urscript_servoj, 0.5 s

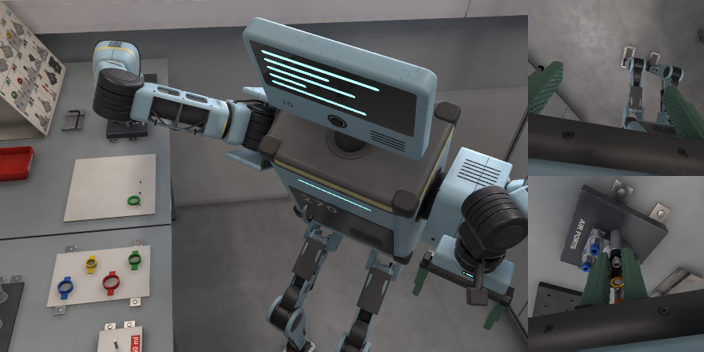R joints 148 41 81 101 78 67 -43, 43 -744 87, -7 -20 -98, 98 -17 -3, 14. L joints 31 128 30 129 -43 85 -133, 319 292 244, 0 0 -100, 0 -100 0, 110. Torso joints 366. Base. Camera 909 260 951, -65 -38 -66, -53 85 3
servoj([2.5773, 0.7129, 1.4110, 1.7581, 1.3592, 1.1714, -0.7573]) # right
rq_move(223) # right
servoj([0.5351, 2.2369, 0.5169, 2.2534, -0.7476, 1.4899, -2.3157]) # left
rq_move(0) # left
set_torso([0.366])
set_base([0.000, 0.000, 0.0000])

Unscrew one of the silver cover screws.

servoj([2.5262, 0.7156, 1.4130, 1.7584, 1.3958, 1.2067, -0.2470]) # right
rq_move(255) # right
servoj([0.5363, 2.2362, 0.5167, 2.2543, -0.7473, 1.4903, -2.3153]) # left
